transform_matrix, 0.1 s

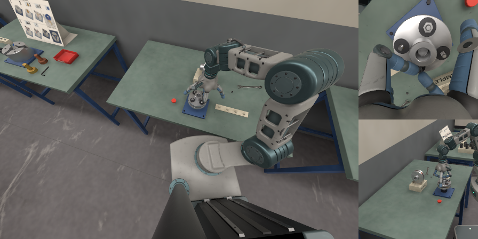R 412 -25 101, 0 0 -100, 98 -21 0, 5, tips 0 -12 127, 110 0 149, 0 12 127, -111 0 148. Base. Camera 0 158 684, 42 -4 -91, -9 -100 0
matrix: 0.214 0.977 -0.002 0.412 0.977 -0.214 -0.005 -0.025 -0.005 -0.001 -1.000 0.101; gripper: 0.005; thumb: 0.000 -0.012 0.127; index: 0.110 0.000 0.149; middle: 0.000 0.012 0.127; ring: -0.111 0.000 0.148
base: 0.000 0.000 0.000

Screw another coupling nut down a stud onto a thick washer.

matrix: 0.224 0.975 -0.003 0.413 0.975 -0.224 -0.002 -0.025 -0.003 -0.002 -1.000 0.101; gripper: 0.002; thumb: 0.000 -0.010 0.126; middle: 0.000 0.010 0.125; ring: -0.110 0.000 0.148
